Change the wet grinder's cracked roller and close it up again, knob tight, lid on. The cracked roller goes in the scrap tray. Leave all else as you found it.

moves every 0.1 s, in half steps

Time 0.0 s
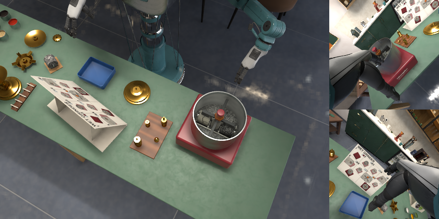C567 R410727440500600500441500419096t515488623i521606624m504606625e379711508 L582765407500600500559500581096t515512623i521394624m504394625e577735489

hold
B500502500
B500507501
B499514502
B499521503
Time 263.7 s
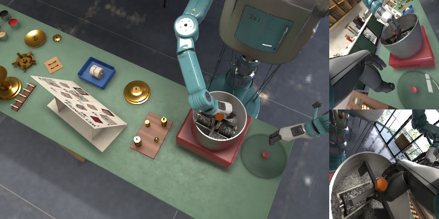C567 R553780360501600500600499504056t515511624i522582625m504582626e516715422 L611771330500600500599500516055t515489624i521418625m504418625e695726371

Rt500503500i500498500m500497500
Rt500506500i500495500m500495500
Rm500495500
Rt500505500i500495500m500494500
Rt500504500i500495500m500494500
Rt500504500i500495500m500494500
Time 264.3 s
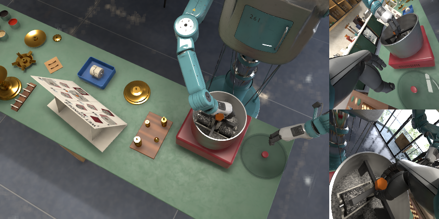C567 R553780360501600500600499504042t515518624i522575625m504574626e516715422 L611771330500600500599500516055t515489624i521418625m504418625e695726371

Rt500504500i500495500m500494500
Rt500504500i500495500m500494500
Rt500499500i500495500m500494500
Rt500501500i499500500m500498499
Rt501514497i499493498m500495498
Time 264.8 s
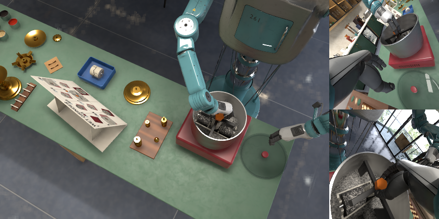C567 R553780360501600500600499504036t515519625i521570625m504569626e516715422 L611771330500600500599500516055t515489624i521418625m504418625e695726371

Rt502529492i499485495m501491496
Rt504539486i499477492m501487495
Rt503535488i499479493
Rt502526492i499484495m500490496
Rt502525493i500485496
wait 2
R500500500500506500500
R500500500500512500500
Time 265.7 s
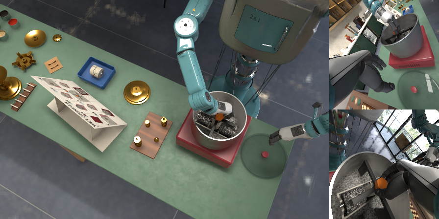C567 R553780360501600500600499502032t516522624i522569625m504569625e515715423 L611771330500600500599500516055t515489624i521418625m504418625e695726371

R500500500500518500500
R502500500500524500500
R502500500500530500500e467494520
R502500500500536500500
R500500500500540500500
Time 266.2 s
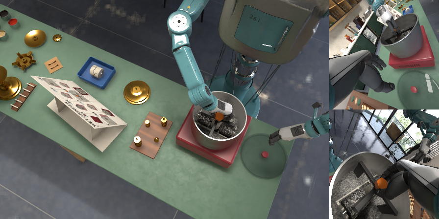C567 R553780360500600500598500479032t515522624i522568625m504569625e508714427 L611771330500600500599500516055t515489624i521418625m504418625e695726371

R500500500498540500500
R500500500498540500500e469484520
R500500500500540500500
R500500500500540500500
R500500500500538500500t503527491i498484495
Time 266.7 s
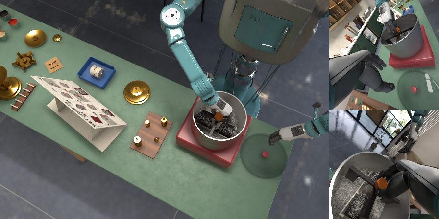C567 R553780360499600499584500446032t515522624i522568625m504569625e501710432 L611771330500600500599500516055t515489624i521418625m504418625e695726371

R500500500500532498500t503526492i498486496m501490497
R500500500500524498500t503527491i499484495
Rt503526492i499485495
R500500500500504500500i499485496
Rt503525493
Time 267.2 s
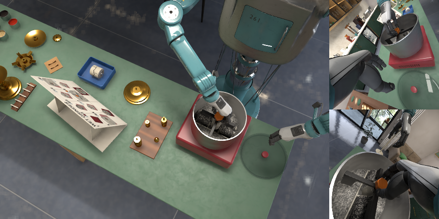C567 R553780360500600499573499432032t515522624i521568625m504569626e500707433 L611771330500600500599500516055t515489624i521418625m504418625e695726371

hold
Rt503527492i500484495m500489496
R500500500500504500500t504532489i499480493m500487495e501488496
R500500500500510502500t503526492i499484495m500489496e501482494
R500500500502518502500t503525493i499485496m501490497
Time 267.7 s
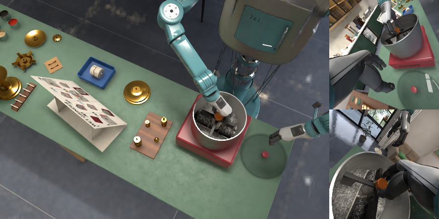C567 R553780360499600499570500429032t515522624i521568625m503569625e500705432 L611771330500600500599500516055t515489624i521418625m504418625e695726371

R500500500500526500500
R498500500500532500500
R500500500500532500500
R500502500500532500500t503527492i499483495m500489496
R500500500500534500500t503525492i499485495
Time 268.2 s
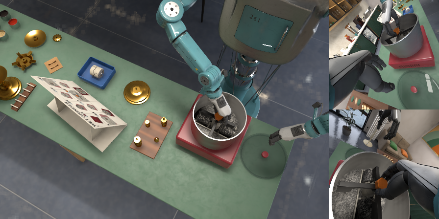C567 R553780360499600499549500413032t515523624i521569625m504570626e499703432 L611771330500600500599500516055t515489624i521418625m504418625e695726371

R500500500500530500500
R500500500500524500500t504529491i499482495m501488496e502506498
R500500500500516500500t504528491i499483495m501489496
Rt503525493i499485496m501490497
R500500500
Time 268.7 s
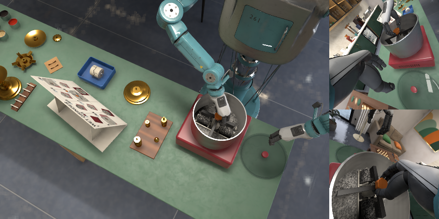C567 R553780360499600499535499406032t515523624i521569625m504569626e499705432 L611771330500600500599500516055t515489624i521418625m504418625e695726371

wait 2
R500500500502506500500
R500500498502514500500
R500502498500524500500
R500500500500530500500
R500500500500532500500t503528491i499484495m500489496
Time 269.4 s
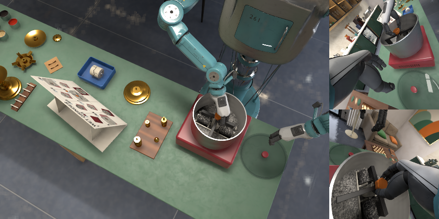C567 R553780360499600500520500402032t515522624i521568625m504569626e500707432 L611771330500600500599500516055t515489624i521418625m504418625e695726371

R500500500500532500500t503526492i499485495m500490496
R500500500500534500500
R500500498500532500500
R500500498500526500500
R500500500500520500500
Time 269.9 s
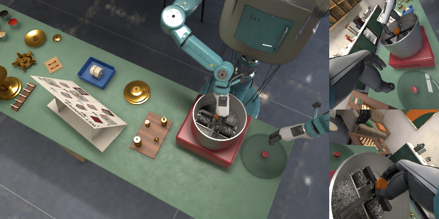C567 R553780359500600500493500400032t515522624i521568625m504569625e503711431 L611771330500600500599500516055t515489624i521418625m504418625e695726371

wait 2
R500498500
Rt504529491i499483495m501489497
Rt504533489i499481494m501488496
R500500500500504500500t503526493i499485496m500490497
R500500500500510500500
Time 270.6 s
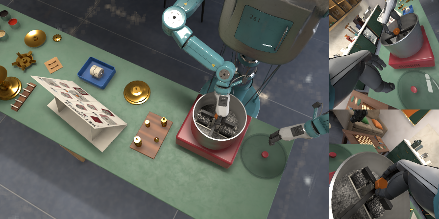C567 R553780359499600500486500401032t515522624i521568625m504569625e503712431 L611771330500600500599500516055t515489624i521418625m504418625e695726371

R500500500500518500500
R500500500500526500500e514504489
R500500500500532500500
R500500500500534500500
R498500500500534500500
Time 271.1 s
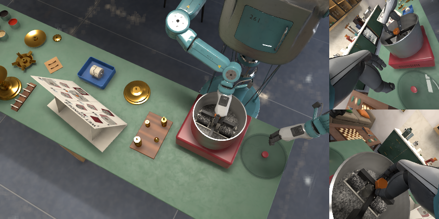C567 R553780359500600500462500407032t515523624i521569625m503569626e507714428 L611771330500600500599500516055t515489624i521418625m504418625e695726371

R498500500500532500500
R500500500500528500500
R500500500500522502500
R500500500500516502500
hold
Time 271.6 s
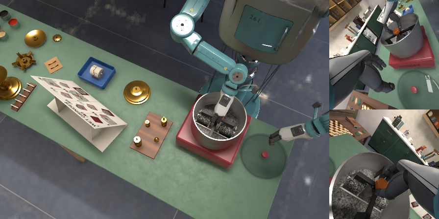C567 R553780359499600500444499417032t515523624i521569625m503569626e511716426 L611771330500600500599500516055t515489624i521418625m504418625e695726370

hold
R500500502500506500500
R500500502500514500500t502529490i499482494m501489496e509498494
R500500500500522500500t502527491i499483495
R500500500502528500500t502525492i499484495m501490496
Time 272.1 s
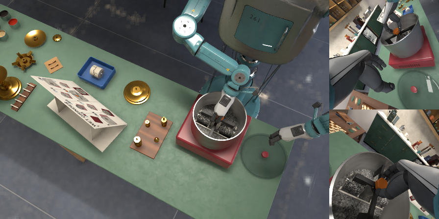C567 R553780359499600500435499424032t515523624i521569625m503569626e514716424 L611771330500600500599500516055t515489624i521418625m504418625e695726371

R500500500500532500500
R500500500500534500500
R500500500500534500500m501490497
R500500500500532500500
R500500502500526500500t502527492m501489497
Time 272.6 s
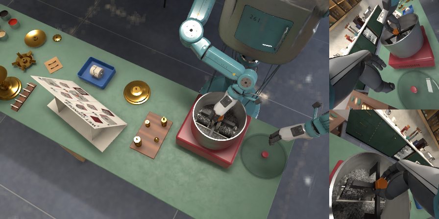C567 R553780359499600500416500446032t515523624i521569625m504569625e520719421 L611771330500600500599500516055t515489624i521418625m504418625e695726371

R500500502500518500500t502525493m501490497
R500500500500510500500e509496494
Rt502529491i499482495m500488496
Rt502525493i500485496m500490497
hold
hold
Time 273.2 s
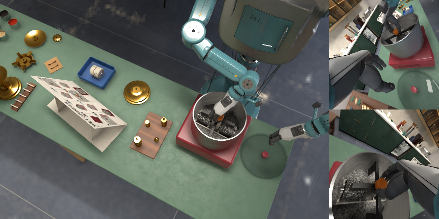C567 R553780359499600500413500451032t515523624i522569625m504569626e523719420 L611771330500600500599500516055t515489624i521418625m504418625e695726371

R500500500500506500500
R500500500500514500500
R500500500500524500500m501490496
R500500500500530500500
R500500500500532500500
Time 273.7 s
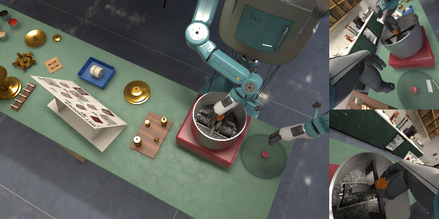C567 R553780359499600500405499468032t514523624i522568625m504570625e526720419 L611771330500600500599500516055t515489624i521418625m504418625e695726371

R500500500500532500500
R500500500500532500500
R500500500500532500500
R500500500500526500500
R500500500500520500500
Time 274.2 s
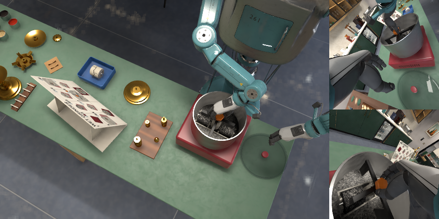C567 R553780359500600501400500493032t514523624i522568625m504570625e534722417 L611771330500600500599500516055t515489624i521418625m504418625e695726371

hold
Rt504525493
hold
Rt505529491i498483494m500488496
Rt505532489i498480494m500487496
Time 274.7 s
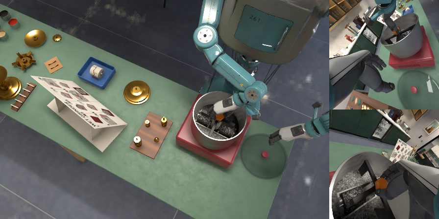C567 R553780359500600500400500496032t515523624i522568625m504570625e535722417 L611771330500600500599500516055t515489624i521418625m504418625e695726371

R502500500500504500500t505536487i498478492m500486495
R500500500500508500500
R500500500500516500500t505533488i499480493m501487495e512490492
R500502502500522500500t504529490i499482494m501489496
R500500500500526500500t504525493i499485496m501490497e522486490
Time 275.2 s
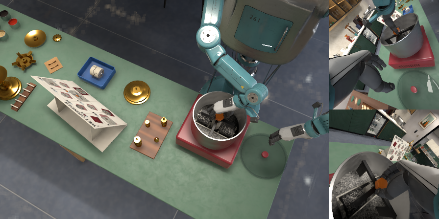C567 R553780359499600500400499508031t515523624i522568625m504569625e537721416 L611771330500600500599500516055t515489624i521418625m504418625e695727370

R500500500500528498500
R500500500500528500500
R500500502500528500500i498485495
R500500502500528500500t503525492
R500502502500528500500
